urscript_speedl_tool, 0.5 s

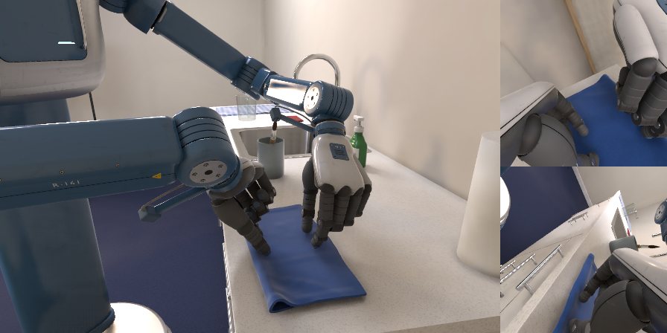R 7 342 544, 47 88 8, -18 1 98, 18, tips 21 39 177, 22 93 178, 9 62 105, -14 57 94, -30 55 84. L 115 340 562, -21 98 -5, -18 1 98, 18, tips 21 -39 176, 22 -94 178, 9 -62 106, -14 -57 93, -31 -55 85. Camera 1282, -1 33 94, 100 3 0

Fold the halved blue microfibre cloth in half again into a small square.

speedl(in_tool([0.007, 0.000, 0.013, 0.00, 0.00, 0.00]), a=5) # right
rq_move(223) # right
set_thumb([0.001, 0.003, 0.000]) # right
set_index([0.000, 0.000, 0.000]) # right
set_middle([0.000, 0.000, 0.000]) # right
set_ring([0.000, 0.000, 0.000]) # right
set_little([0.000, 0.000, 0.000]) # right
speedl(in_tool([-0.004, 0.001, 0.012, 0.00, 0.00, 0.00]), a=5) # left
rq_move(223) # left
set_thumb([-0.001, -0.002, 0.000]) # left
set_index([0.000, 0.000, 0.000]) # left
set_middle([0.000, 0.000, 0.000]) # left
set_ring([0.000, 0.000, 0.000]) # left
set_little([0.000, 0.000, 0.000]) # left
